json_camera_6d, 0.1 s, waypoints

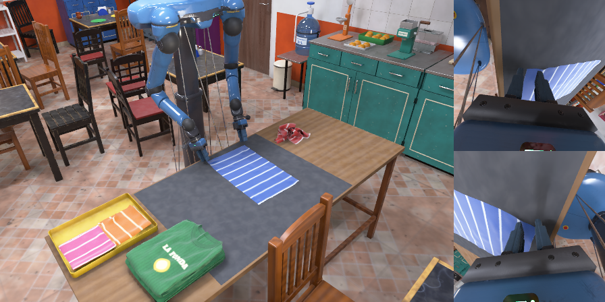R -128 46 1993, 39 86 33, -77 11 63, 26. L 105 -72 2156, 23 97 5, 54 -8 -84, 26. Base. Camera 1981, -3 -83 -56
{"right": {"position": [-0.128, 0.046, 1.993], "rotation": [-0.500, 0.504, -0.704, -0.771, 0.110, 0.627], "gripper": 0.026}, "left": {"position": [0.105, -0.072, 2.156], "rotation": [0.813, -0.216, 0.540, 0.536, -0.083, -0.840], "gripper": 0.026}, "base": [0.000, 0.000, 0.000]}

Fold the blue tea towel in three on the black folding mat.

{"right": {"position": [-0.130, 0.046, 1.992], "rotation": [-0.552, 0.482, -0.680, -0.753, 0.061, 0.655], "gripper": 0.026}, "left": {"position": [0.103, -0.073, 2.158], "rotation": [0.811, -0.214, 0.545, 0.546, -0.061, -0.836], "gripper": 0.026}, "base": [0.000, 0.000, 0.000]}
